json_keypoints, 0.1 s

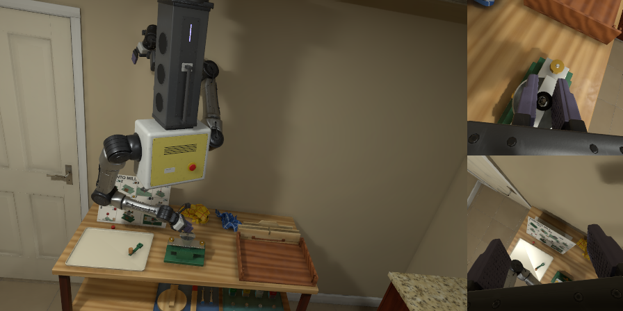R 450 -10 997, 58 5 -81, 14 -99 4, 94. L -28 -125 207, -18 -77 -61, -97 23 0, 20. Base. Camera -1229 585 1315, 72 -56 -42, -55 -82 16
{"right": {"points": [380.7, -15.1, 1094.8, 442.5, 46.8, 994.8, 458.0, -66.0, 999.6]}, "left": {"points": [-6.4, -32.4, 280.3, -47.2, -120.7, 207.3, -8.6, -129.8, 207.4]}, "base": [0.0, 0.0, 0.000]}

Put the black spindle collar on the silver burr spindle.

{"right": {"points": [380.6, -15.0, 1095.0, 442.4, 46.9, 995.0, 457.9, -65.9, 999.8]}, "left": {"points": [-6.8, -32.2, 267.7, -38.0, -122.7, 194.6, -18.5, -127.2, 194.7]}, "base": [-0.1, -0.1, 0.000]}
